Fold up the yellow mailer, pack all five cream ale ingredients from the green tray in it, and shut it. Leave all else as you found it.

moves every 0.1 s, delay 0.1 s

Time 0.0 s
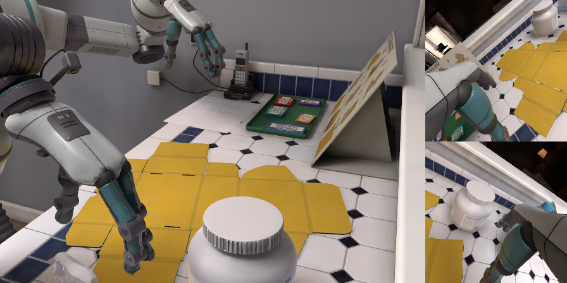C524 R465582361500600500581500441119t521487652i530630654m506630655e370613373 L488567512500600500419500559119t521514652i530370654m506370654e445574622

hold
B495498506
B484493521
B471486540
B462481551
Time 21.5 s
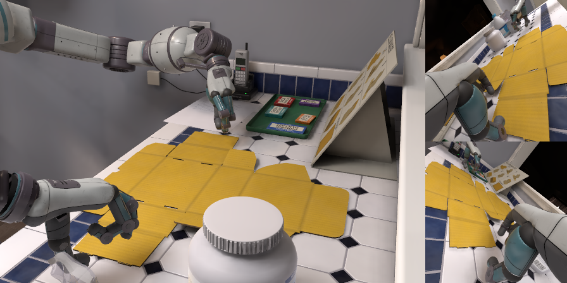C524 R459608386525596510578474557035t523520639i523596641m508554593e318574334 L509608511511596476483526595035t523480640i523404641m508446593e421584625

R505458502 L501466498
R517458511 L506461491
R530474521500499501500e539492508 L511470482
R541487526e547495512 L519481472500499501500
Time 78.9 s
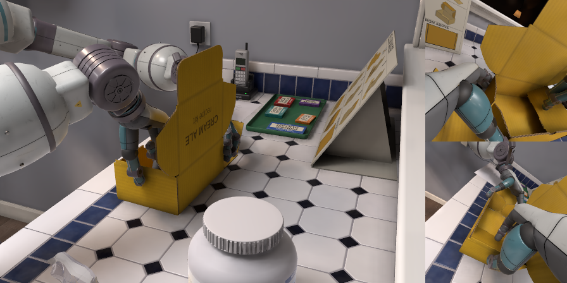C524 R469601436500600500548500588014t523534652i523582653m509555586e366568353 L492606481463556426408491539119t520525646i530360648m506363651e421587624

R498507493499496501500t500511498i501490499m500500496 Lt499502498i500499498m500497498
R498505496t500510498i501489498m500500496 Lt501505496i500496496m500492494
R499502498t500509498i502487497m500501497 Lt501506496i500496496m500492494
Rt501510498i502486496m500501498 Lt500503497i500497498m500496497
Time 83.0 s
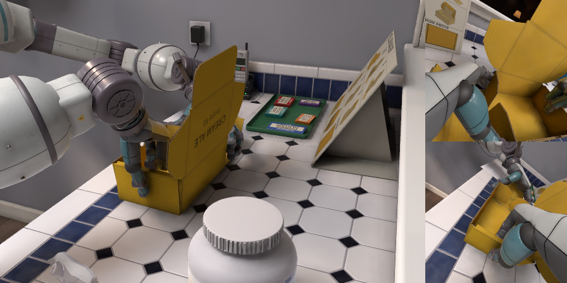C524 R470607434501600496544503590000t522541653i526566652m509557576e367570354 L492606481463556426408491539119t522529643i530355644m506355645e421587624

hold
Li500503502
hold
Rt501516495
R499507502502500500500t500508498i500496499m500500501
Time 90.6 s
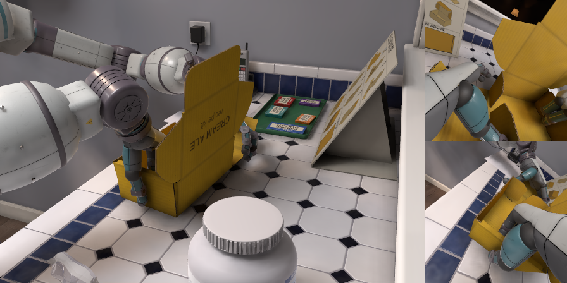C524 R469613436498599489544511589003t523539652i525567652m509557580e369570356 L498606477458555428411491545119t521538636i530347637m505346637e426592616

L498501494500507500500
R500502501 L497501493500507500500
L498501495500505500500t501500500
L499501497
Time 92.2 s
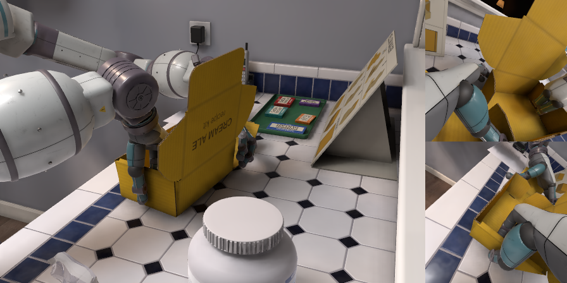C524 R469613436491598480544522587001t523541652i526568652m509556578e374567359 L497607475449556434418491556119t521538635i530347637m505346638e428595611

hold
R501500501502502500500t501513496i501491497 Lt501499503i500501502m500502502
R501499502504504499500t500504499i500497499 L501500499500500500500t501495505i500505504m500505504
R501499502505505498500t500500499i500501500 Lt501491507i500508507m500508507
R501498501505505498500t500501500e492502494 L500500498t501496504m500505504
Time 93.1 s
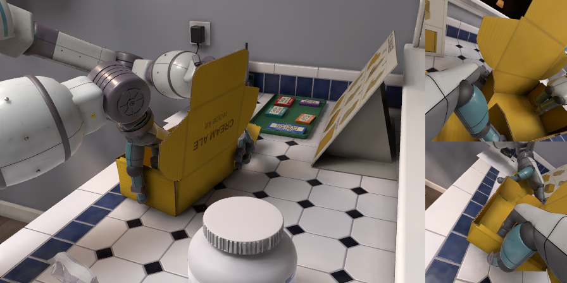C524 R470611437494599490553511584011t523532653i525570653m509557578e370569356 L497607475449555434418491556119t521537638i530353642m506354644e428595611

R501493502504501497500t499497499i497515501m500496507 L499504499t499494504m500501500
R501491502503502497500t499494499i497517501m500498508 L499504499t500495503
R501489501503501498500t499494499i498513501m500499512
R501487500503500498500m499500511
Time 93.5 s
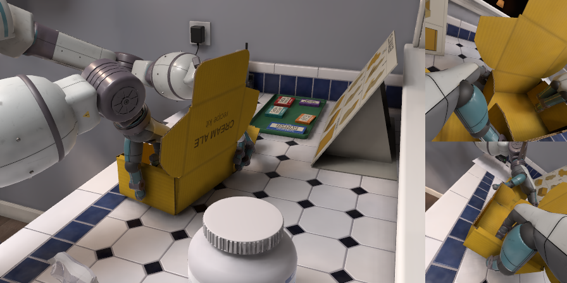C524 R471607438498600496554505584029t522522653i522590654m509554588e368570355 L497608475449555434418491556119t520533640i530354643m506355644e428596611

R500486500503500498500t499498500m500500506 Lt500499501
R500487500503500498500i500501500m500501500 Lt501499501i500504503m500502501
R500492500 Lt501497502i500505503m500503502
R500497500501500500500t500502500i499499500 Lt500496502i500506504m500503502
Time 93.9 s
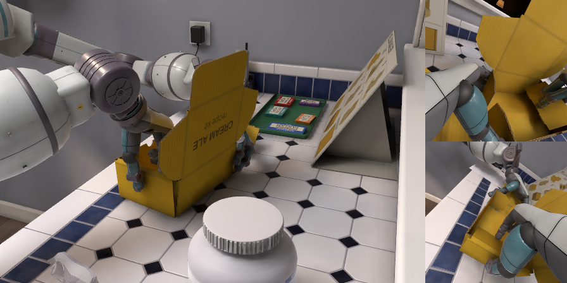C524 R471602438500600499554500584035t521518653i522593655m509555593e367569354 L497608475449555434418491556119t521531642i530355644m506356645e428596611

Rt501507500i500495500m500500499 Lt500495503i500507504m500503502
Rt501511499i501492499m500499496 Lt500493503i500508504m500503502
Rt501512499i501491499 Lt500492503m500503502
Rt500508499i501495499m500500496 Lt500492503i500507503m500503502
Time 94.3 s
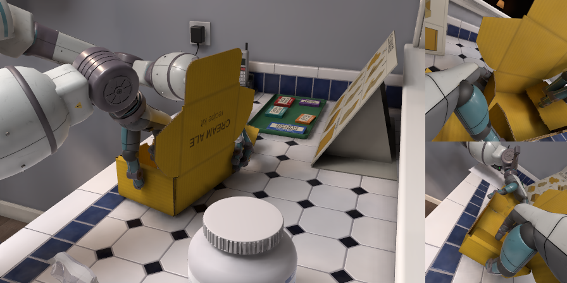C524 R471602438500600500554500584028t522522653i522587654m509554590e367569354 L497608475450555434417492556119t520529643i530359646m506359647e428596611

Ri500498500m500500496 Lt500495502
Rt499504500i499501500m500500496 Lt501497501i500505502
Rt499503500i499503501m500500496 Lt501500500i500503502
Rt500502500 Lt500502499i500502501
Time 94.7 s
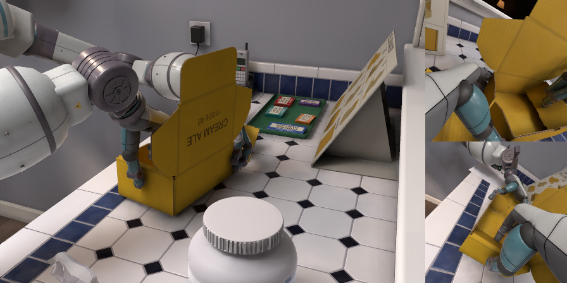C524 R471602438500600500555500584026t522523653i523585654m509554585e367569354 L497608475450555434417492556119t521525644i531360647m506360649e428596611

Ri500502500m500500501 Lt500503498m500501500
Rt500502500i500501500m500500503 Lt500502499i499502501m500500501
Rt499502500i500501500m500500504
Rt499502500i500501500m500500503
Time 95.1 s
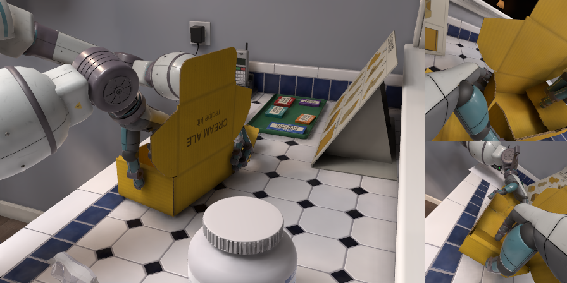C524 R471602438500600500554500584029t522522653i522588655m509554587e367569354 L497608475450555434417492556119t521529643i530359647m506360649e428596611

Ri500501500m500500503 Lm500500499
hold
Rm500500502 Lt500501499
R500500500t500504500i500498500 Li500502501
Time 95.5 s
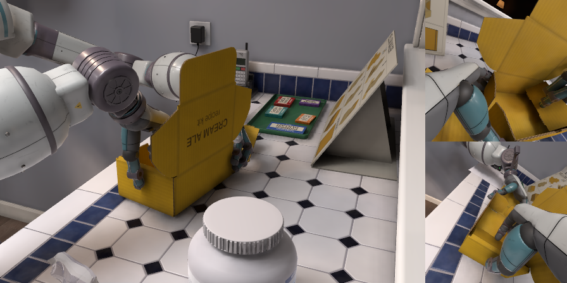C524 R471602438500600500554500584029t522522654i522589655m509554590e367569354 L497608475450555434417492556119t521529642i530359647m506359648e428596611

R498501497t500511499i501492499m500500499
R496502495500501500500t501519497i502485497m500500497 Lt500497502i500504502m500501501
R496502494t501522495i503482495m500500496 Lt500495503i500505502m500502501
R496502494500501500500i502488497m500500496 Lt500495502
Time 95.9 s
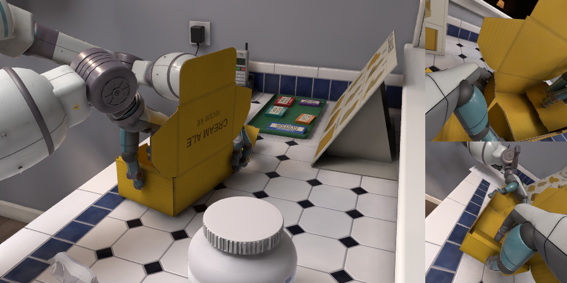C524 R469602436500600500555500583012t523532652i524576652m509554587e365570353 L497608475450556434417492556119t520528644i530359647m506360649e428596611

R496502495499501501500t500518496i501490498m500500496 Lt501498500i500503501
R496502495m500500496 Lt501501499
R498502497t501512497i501492498m500500496 Lt501502499m500501500
Rt501512497i501491498m500500497 Lt501502499i500502501
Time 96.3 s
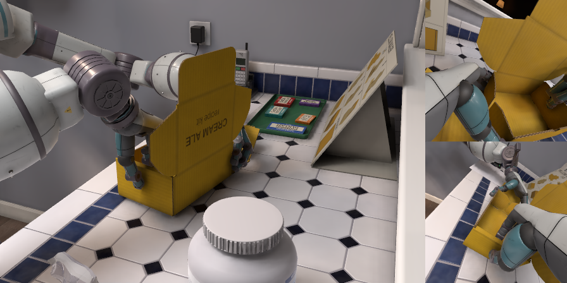C524 R468603434499600499556501583000t522543650i525570651m509554582e363570351 L497608475449555434418492556119t520527643i530360647m506360649e428596611

Ri501491498m500501497
R501501501t501512497i501491497 Lt501501500m500499500
R501502501t502513497i502490497m500502499
Rt502514496i502489496
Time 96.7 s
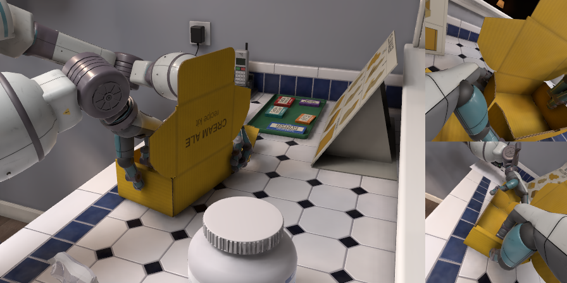C524 R468604434499600499556501583000t523544651i525568652m509555579e363570352 L497608475449555434418492556119t520529642i530360647m506360649e428596611

R500501501
Rt502515496i502488496
hold
hold
Rt502516495i502486495
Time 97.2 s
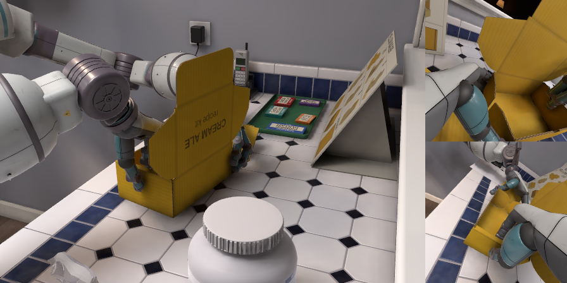C524 R468604434499600499556501583000t523544652i525568653m509556579e363570352 L497609475449555434418491556119t520529643i530360647m506360649e428596611

hold
R501502500
R501504500501500499500e498500498
R500507500
R500510500
R501513500501500500500
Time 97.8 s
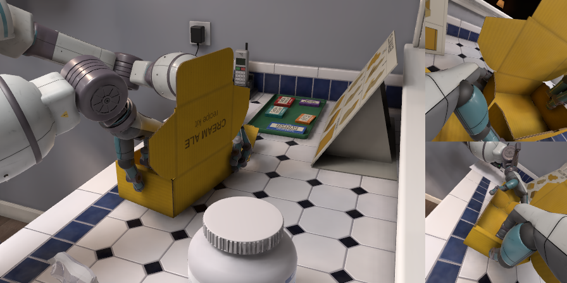C524 R468604434501600500556500583000t523544652i525567653m509556579e363570351 L497608475449555434418491556119t520529643i529359647m506360649e428596611

R501516500
R500517500t500517494
R500517500 L501501499500501500500
R500519500
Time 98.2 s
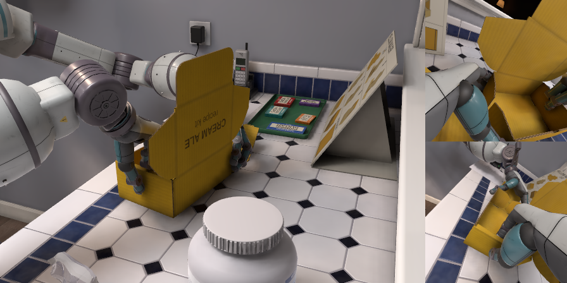C524 R468606434501600501556499583000t523544652i525567653m509557578e362571351 L497608475449555434418491556119t521529643i529359647m506359649e428596611

R500521500 L501501499
R500522500
R500521500
hold
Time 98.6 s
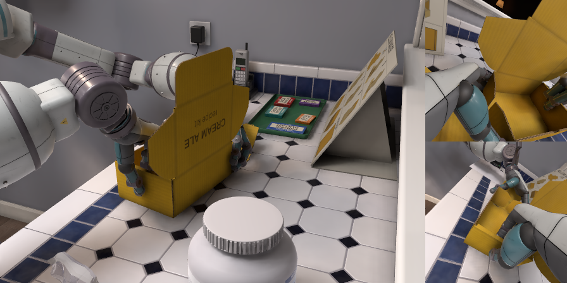C524 R468606434501600500556499583000t522542652i525566652m509557576e362572351 L497608475449555434418492556119t521529643i529359647m506359648e428596611

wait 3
R500516500500500501500t501513496i502491497m500499502 Li500502501
R499512500t500504499i500497499m500500501 Li500501500
R499508500500500501500t500499500i499500500 Li500499500
R499504500499500501500i500501500 L501500500501500500500t500501499i500499499m500499499
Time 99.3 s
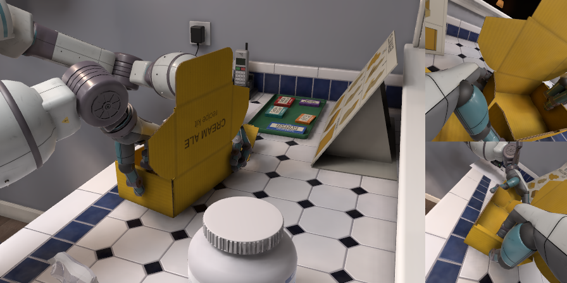C524 R468606434501600500556500583000t522541652i525567653m509558576e363572351 L497609475449555434418492556119t521529643i529359647m506359648e428596611

R499502500i500501500 L500498504501496501500t500502499i500499499m500498499
Rt500499500i500501500m500500501 L499495508501491501500t500502499i500499499m500498499
R499501500t500497500i499505500m500499502 L498494512500488500500t500505498i500496497m500496497
R499497500t500492500i498512501m500501505 L498495513500487499500t500507494i500491492m500491492e487481525
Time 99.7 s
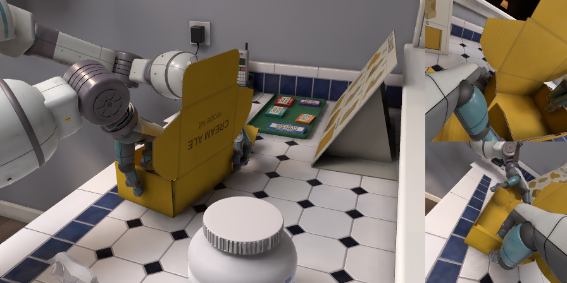C524 R468606434500600499556501583003t522540652i525569653m509558576e363571351 L497607477454556431413490549119t521532641i530356645m506357647e425592617

R499482500t500489500i498517501m500498508 L499495514499486498500t500508491i500489490m500490491e487478526
R500465500t500488501i498516502m500498509 L500491514499486497500t500508491i500489490m500488489e487479525
R501460503500504500500t499488501i498514501m500498509 L499483513500491496500t500506494i500491492m500490491e490482519
R503465507500508500500t500493500m499499507 L501474512500496495500e495482513
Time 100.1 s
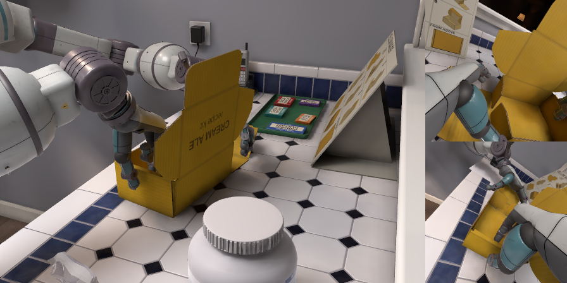C524 R467597435500600499557501582024t522527653i522588655m509555586e364565351 L498604483471556423405494531119t521542632i530344634m506344636e420584627

R506479512500514501500t500496500m499499505 L503471512502501494500
R508493516501520500500m500500502 L504472513504505492500
R509501519501522500500m500500501e507493504 L506476516507513489500
R508504519500522499500m500500501 L507482519509521487500
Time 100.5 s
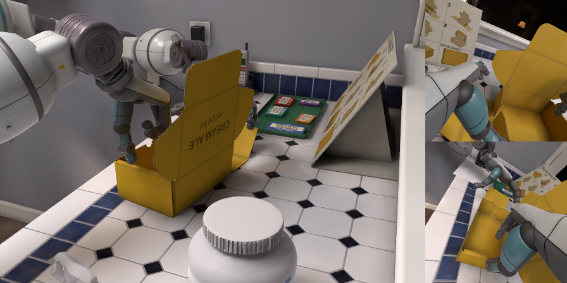C524 R470589441499600500577501564032t521521653i522594655m509554592e368561352 L499591489474564428407504538119t521544630i530340630m506340632e421577629

R508513517500521499500 L508485520510524486500
R506527514500519499500 L507488519511525485500
R503540509500515499500 L507489518512525485500
R500546505500511499500e497522503 L507488518512525485500
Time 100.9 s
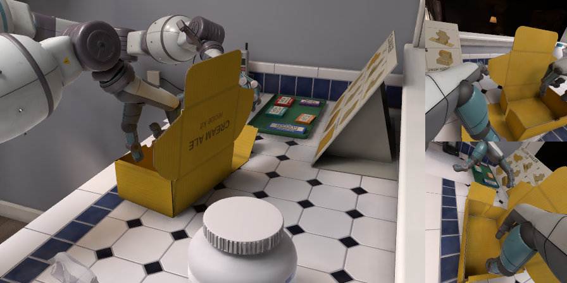C524 R473596447499600500591501542032t521521653i522594655m508554593e370565355 L502587498468579447426514565119t521545630i530340630m506340632e426577624

R499533502 L506488518512525486500
L505489517511523487500
L503493511507515492500
R499501501500500500500 L501498505503506497500
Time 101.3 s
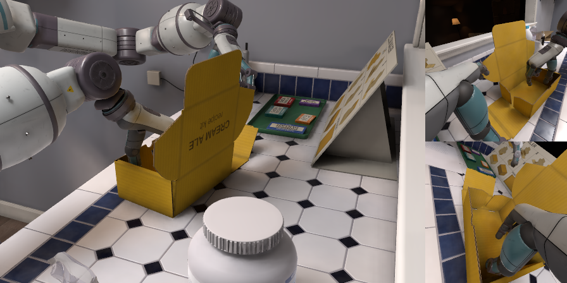C524 R473607447500600500593500536032t521521653i522594655m508554593e370568355 L504582506472591470454515588119t521545630i530340630m506340632e433576618

hold
hold
hold
hold
L499500500
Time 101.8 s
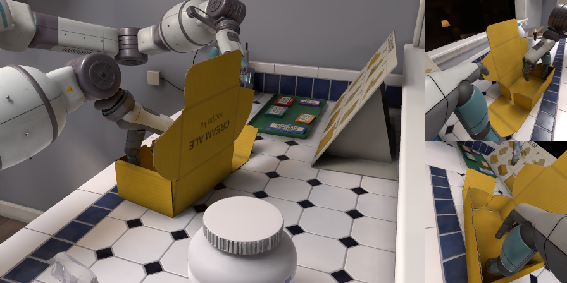C524 R473607448500600500593500536032t521521653i522594655m508554593e370569356 L504582506472592472457514589119t521545630i530340630m506340632e433576617

hold
L499500500
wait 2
L500500500i500501500
Lt501497503i499504505m500509504
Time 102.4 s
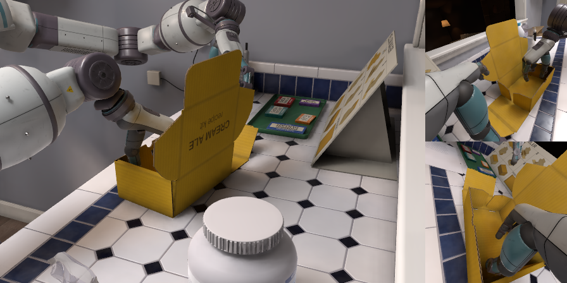C524 R473607448500600500593500536032t521521653i522594655m508554593e370569356 L504582506472592472457514589119t521545630i530340630m506340632e433576618

Lt504490510i496514513m500546509
Lt500479517i494522518m501586490
Lt498476516i494522515m502586465
Lt501481511i496512507m502553459
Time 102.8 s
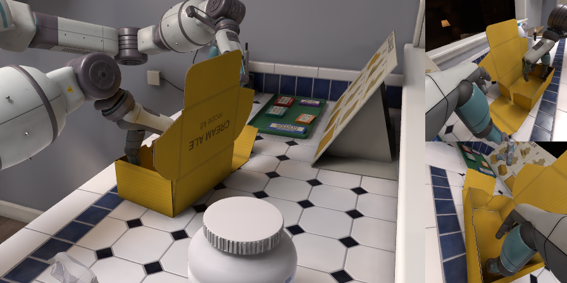C524 R473607448500600500593500536032t521521653i522594655m508554593e370569356 L504582506472592472457514589103t521522648i523363649m507435613e433576618

Li498510505
Lt502495503m501504490
Lt498497501m501502493
hold
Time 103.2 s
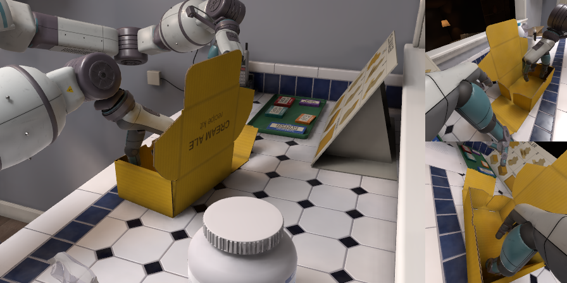C524 R473607448500600500593500536032t521521653i522594655m508554593e370569356 L504582506472592472457514589086t522513652i522370652m508445594e433576618

hold
hold
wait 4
R500501500 L501501500500502499500t500498501i500503501
R500505499t500504500i500496500 L507505500498509493500t500491501i500511502
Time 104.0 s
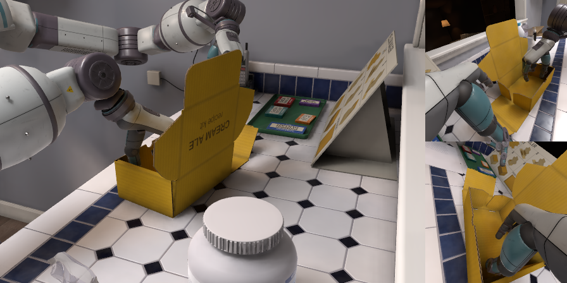C524 R473607448500600500593500536032t521521653i522594655m508554593e370569356 L504583507473592472459515590083t522512652i522372653m509445593e433576617

R500511499t500505500i501495500 L513509500495516487500t500488501i500514502
R500514499t500505500i501495500 L516513500494520484500t500488501i500513501
R501514499t500504500i501496500 L516514501494521483500t500489500i500510500
R500511499t500501500i500498500 L515517501494521483500t500489500i500510500
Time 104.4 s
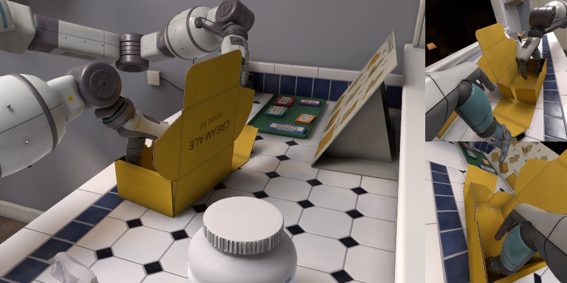C524 R473613447500600500593500536024t522527653i523588655m508554593e369571356 L512588507487594469492530595058t522496653i522390655m509445593e435582611

R499509500t501509498i501490498m500500498 L513519500495520484500t500490499i500510495
R500507500t500502500i500499500m500500501 L509525499497514489500t500490495i501511490e504510488
R500509499t500504499i501495499m500500499 L505530498498508493500t501489488i500506492
R499510499t500508499i501490499m500500497 L501534497499504497500t502491485i501504492
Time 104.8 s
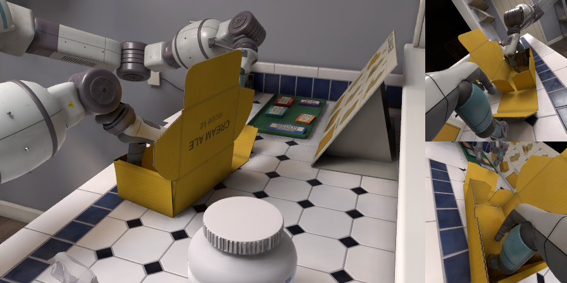C524 R473614447501600500593499536018t522531652i523586654m508554592e368573356 L515597506495594466513534593039t522483648i522402646m509445593e436587606

R499512500t500511498i501487498 L499534496t501495491
R500512499t500510498m500500496 L500521497t500497496i502505490
R499512499t500504499i501492498m500500496 L500508499t500500498i501501496
Rt499489502i499505501m500500503 Li500500499
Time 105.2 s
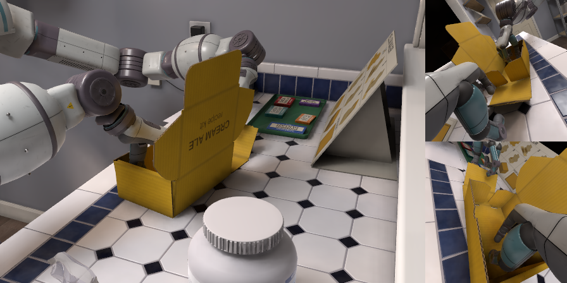C524 R474614448502600501593497536007t522541651i523582654m509554587e368573356 L515606505495594466515535593031t523478638i524407637m509445593e435591605

Ri499507501m500500503
R501500499500500500500t499487503i499507502
Rt499488503m500500503
R502502500t499490502m500500503
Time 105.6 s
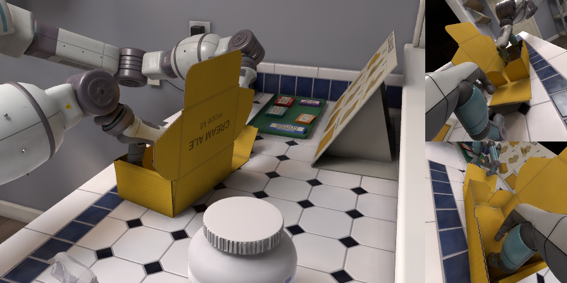C524 R474613447503600501593497536021t522530653i522589656m509554592e368574356 L514606505495594466514534593033t524478637i524406639m509445593e435591605

Rt499493501i500499500
Ri500498499 L500500500
R499505499
R497511499499500502500 L501500499
